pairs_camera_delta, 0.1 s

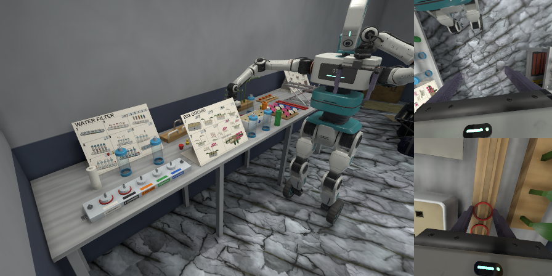R 190 -133 1679, 3 88 48, -67 -34 66, 58. L 687 -210 1039, 2 88 48, 67 34 -66, 128. Base. Camera 1516, -2 -88 -48

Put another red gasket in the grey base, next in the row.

R: position x=-1 y=-18 z=-9 grip=-3 | base forward=+0 left=+0 turn_left=+0.0
